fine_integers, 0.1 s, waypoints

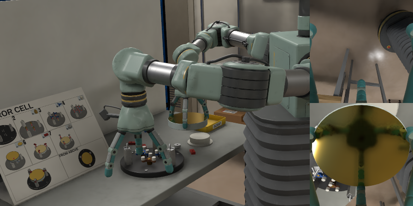R 364 -322 121, 1 1 -100, -74 67 0, 141, tips 0 -80 147, 68 38 147, -68 38 147. L 535 283 213, 0 0 -100, 0 -100 0, 142, tips 0 82 147, 71 -41 147, -71 -41 147. Base. Camera 491 1294 647, 0 -96 -27, -100 2 -6
36388,-32202,12120,-12747,28614,73,14097,0,-7961,14668,6811,3807,14700,-6780,3821,14664,53514,28349,21340,31413,4,-33,14210,0,8200,14657,7110,-4105,14652,-7109,-4104,14653,0,0,0

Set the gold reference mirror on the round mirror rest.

32579,-35709,9073,-12779,28661,45,12612,0,-5296,15124,2458,1503,14983,-2280,1521,14864,53495,28373,21336,31405,3,-32,14210,0,8202,14656,7110,-4105,14652,-7110,-4104,14652,0,30,10
